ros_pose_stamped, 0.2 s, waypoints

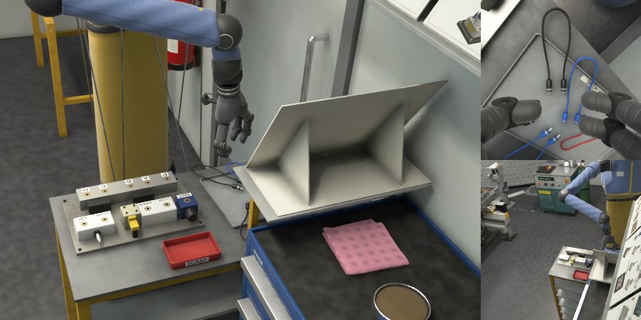R 787 -174 138, 2 13 -99, -45 89 11, 41, tips 0 -32 159, 15 31 160, -15 31 160. Base. Camera 1937 -1088 1116, -63 52 -57, 60 80 6
pose: {position: {x: 0.7866, y: -0.1742, z: 0.1381}, orientation: {x: -0.228, y: 0.971, z: 0.060, w: 0.026}}
gripper: {position: 0.0406}
thumb: {thumb_x: 0.0000, thumb_y: -0.0323, thumb_z: 0.1589}
index: {index_x: 0.0152, index_y: 0.0309, index_z: 0.1600}
middle: {middle_x: -0.0152, middle_y: 0.0307, middle_z: 0.1598}
base: {forward: 0.0000, left: 0.0000, turn_left: 0.000}

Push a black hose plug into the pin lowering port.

pose: {position: {x: 0.7886, y: -0.1765, z: 0.1155}, orientation: {x: -0.276, y: 0.961, z: 0.028, w: 0.021}}
thumb: {thumb_x: 0.0000, thumb_y: -0.0330, thumb_z: 0.1589}
index: {index_x: 0.0152, index_y: 0.0308, index_z: 0.1593}
middle: {middle_x: -0.0152, middle_y: 0.0313, middle_z: 0.1600}
base: {forward: 0.0000, left: 0.0001, turn_left: 0.000}
